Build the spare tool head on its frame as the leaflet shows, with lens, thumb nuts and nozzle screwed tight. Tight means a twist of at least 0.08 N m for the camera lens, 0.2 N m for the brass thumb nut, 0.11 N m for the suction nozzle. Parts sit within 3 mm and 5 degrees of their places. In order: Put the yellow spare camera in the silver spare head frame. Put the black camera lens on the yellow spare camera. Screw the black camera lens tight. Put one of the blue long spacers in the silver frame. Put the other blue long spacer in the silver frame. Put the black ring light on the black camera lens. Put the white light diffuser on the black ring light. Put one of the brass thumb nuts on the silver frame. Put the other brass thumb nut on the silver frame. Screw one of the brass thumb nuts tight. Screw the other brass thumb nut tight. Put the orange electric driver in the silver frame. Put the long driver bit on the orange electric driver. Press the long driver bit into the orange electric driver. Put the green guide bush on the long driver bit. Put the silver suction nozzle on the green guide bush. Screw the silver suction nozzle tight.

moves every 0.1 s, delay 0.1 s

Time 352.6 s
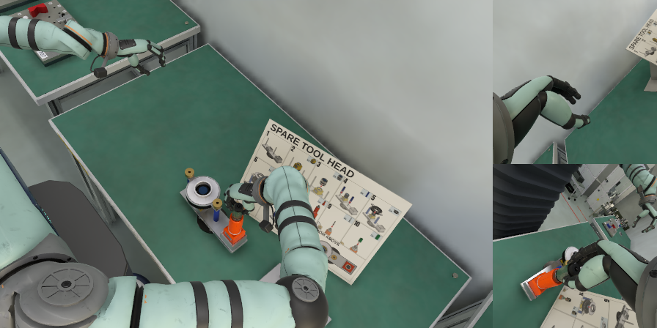C556 R516716357500600498421501562020t512523604i520555606m505555605e531644281 L457690446543589511421544457034t513484605i520438606m505438605e346655427

R500500499501548499500e504465493
R499499499502538500500
R497499498501529501500
R497499499501526501500t503512498m500496499e498521484
R498499499500533500500e495544474
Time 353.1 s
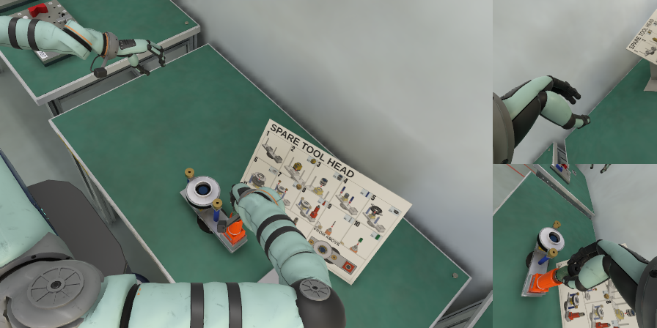C556 R516716357500600499484501599020t512523604i520555606m505555605e533631275 L457690447543589511421544457034t513484605i520438606m505438605e346655427

R501499497500544499500
R501499497501552499500
R500499499501555499500
R500500500500556499500
R500500500500555499500
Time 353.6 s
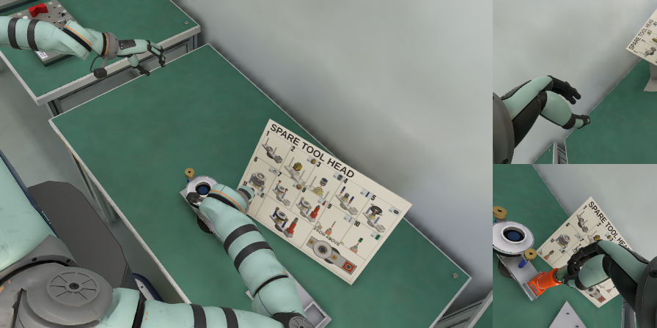C556 R516716357498600500567501574020t513523605i520555606m505555605e529652270 L457690446543589511421544457034t513484605i520438606m505438605e346655427

R499499499500551499500e488525536
R499499498499542499500
R499499498499528499500
R499499498499513499500
R499499498
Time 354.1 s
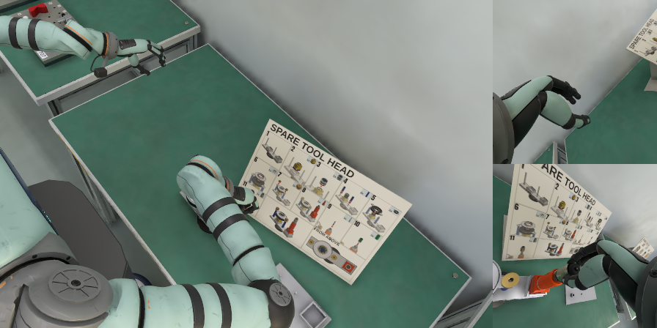C556 R516716357499600501600501509020t513523605i520555606m505555605e524664285 L457690447543589511421544457034t513484605i520438606m505438605e346655427

hold
hold
Ri498493498
hold
hold
R501500498
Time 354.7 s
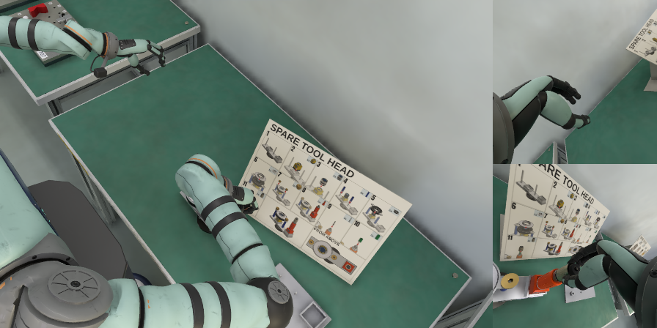C556 R516716357500600500600500508020t513523605i520555606m505555605e523664287 L457690447543589511421544457034t513484605i520438606m505438605e346655427

hold
hold
R500499498500499500500t501509497i499494498m500497499
R500499498500496500500t501504499i500498499m500499499
R500499499500491500500t500499500i500501500m500501500
R499499499500484500500t500499500
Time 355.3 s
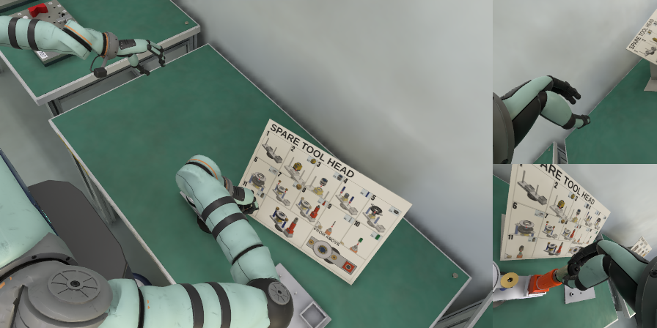C556 R516716357500600500599500511020t513522605i520555605m505555605e524664286 L457690447543589511421544457034t513484605i520438606m505438605e346655427

R499499498500474500500t500498500i500502500m500502500
R500499498500465500500t500498500i500503500m500503500
R500499498500457500500t500496500i500505500m500505500e511478470
R500498498501451500500m500503500
R500498499501448501500t500498500i500502500
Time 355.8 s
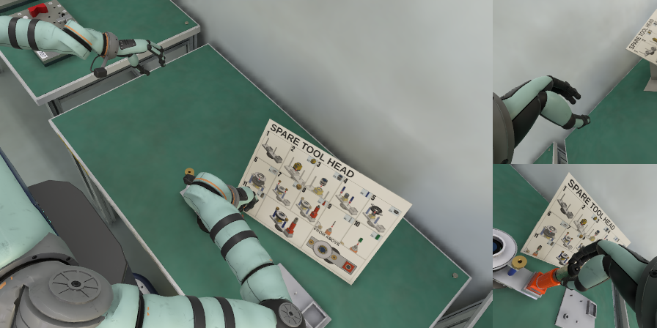C556 R516717357500600499580500560027t513519605i520559606m505558605e527658275 L457690446543589511421544457034t513484605i520438606m505438605e346655427

R500498499500448501500
R499498499500449501500t500501500e508463497
R498498499500450502500e509454513
R500497500501457502500
R503497501501466501500m501501501
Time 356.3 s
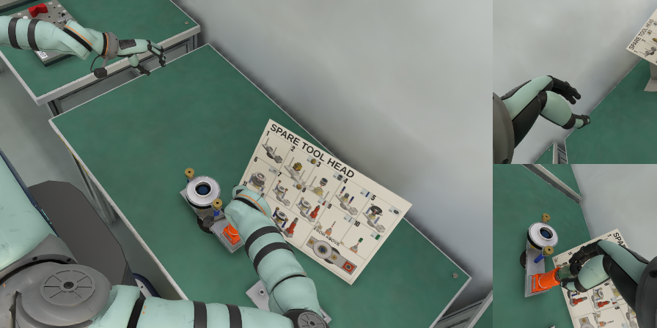C556 R515717356500600498495502600031t513518605i520561606m505560605e532639270 L457690446543589511421544457034t513484605i520438606m505438605e346655427

R502497501501470500500e499509504
R500497500500464500500
R499498498500455501500
R499499498500450501500
R499499500500448501500
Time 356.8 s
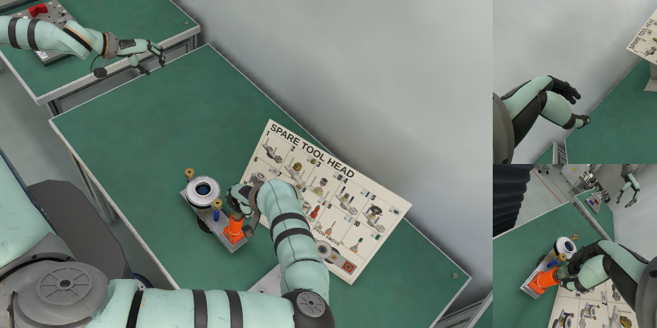C556 R516716357501600499431501573031t513518605i520561606m506561606e532642276 L457690446543589511421544457034t513484605i520438606m505438605e346654427

R499498501500448500500
R499498500500449500500e492502545
R498499499499449499500
R499498499499448498500
R500498499499448498500
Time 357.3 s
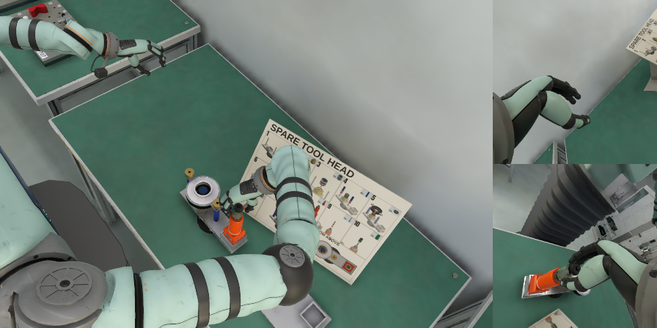C556 R516717357499600501401499484031t513518605i520561606m506561606e527647296 L457690447543589511421543457034t513484605i520438606m505438605e346655427

R500499498499448499500
R500499498500448499500e487496528
R501498499500449498500
R501498499500449498500
R500499498500448498500e496499509
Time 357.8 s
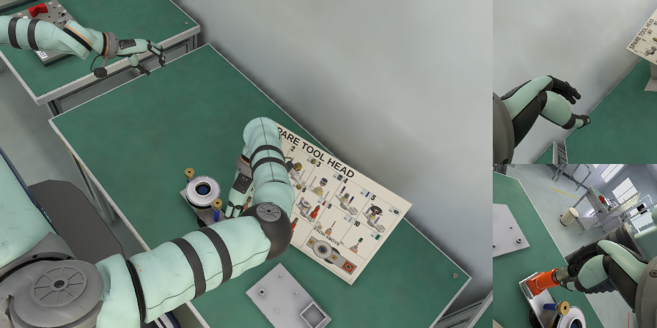C556 R516716357498600501458500409031t513518605i520561606m506561606e520646312 L457690447543589511421544457034t513484605i520438606m505438605e346654427

R500499498500454498500
R500498498500463498500
R500498499500476499500
R500499499500490499500
hold
